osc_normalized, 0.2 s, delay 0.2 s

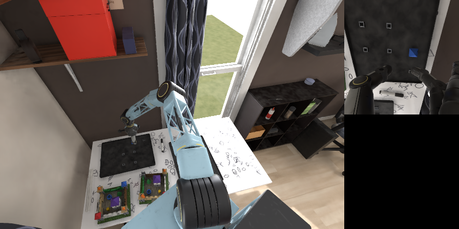R 806 -70 125, -1 -1 -100, 92 -40 -1, 48, tips 0 -37 176, 30 125 157, 0 34 179, -30 124 157. Base. Camera 4 154 1219, 55 -43 -72, -62 -79 0

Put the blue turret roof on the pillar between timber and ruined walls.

[0.088, 0.011, -0.137, 0.000, 0.004, 0.004, 0.37, 0.000, 0.000, 0.000, 0.000, 0.000, 0.000, 0.000, 0.000, 0.000, 0.000, 0.000, 0.000, 0.000, 0.000, 0.000]
